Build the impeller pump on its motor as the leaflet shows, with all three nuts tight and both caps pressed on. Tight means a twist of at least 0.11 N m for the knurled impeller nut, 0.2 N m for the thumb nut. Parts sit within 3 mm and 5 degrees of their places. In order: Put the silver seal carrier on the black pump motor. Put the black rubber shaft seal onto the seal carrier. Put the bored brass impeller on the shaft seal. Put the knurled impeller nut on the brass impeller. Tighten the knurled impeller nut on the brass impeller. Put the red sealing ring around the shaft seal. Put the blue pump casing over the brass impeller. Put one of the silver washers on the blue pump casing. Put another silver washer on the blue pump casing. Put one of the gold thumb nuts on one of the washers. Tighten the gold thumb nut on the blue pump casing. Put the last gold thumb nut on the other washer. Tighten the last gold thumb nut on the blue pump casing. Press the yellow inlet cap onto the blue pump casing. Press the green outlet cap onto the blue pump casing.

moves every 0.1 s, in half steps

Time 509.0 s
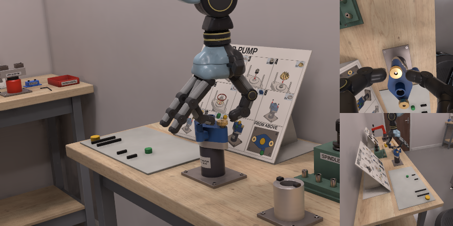C514 R522584561500600501406500465034t500470657i530624657m500527660r470625657e418466549

R498502500500470500500
R498500502500476500500
R498500500500476500500
R498502500500472500500
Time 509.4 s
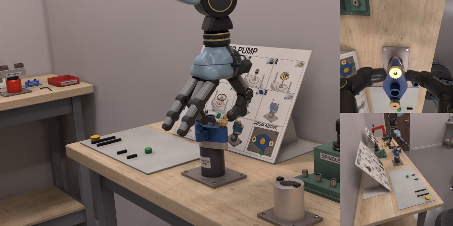C514 R522585561500600501416500446034t500470657i530624657m500527660r470625657e418468548

R500504500500468500500
R500502502500466500500
R500502502500464500500
R500502500500464498500
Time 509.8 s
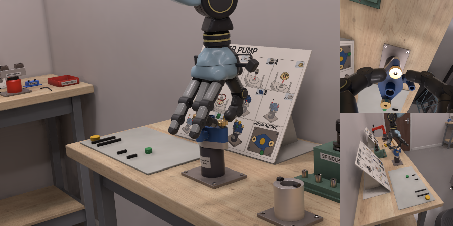C514 R522585561500600500432500427034t500470657i530624657m500527660r470625657e417470547

R500504498500466500500
R500502498500466500500
R500502500500466500500
R498502502500466500500
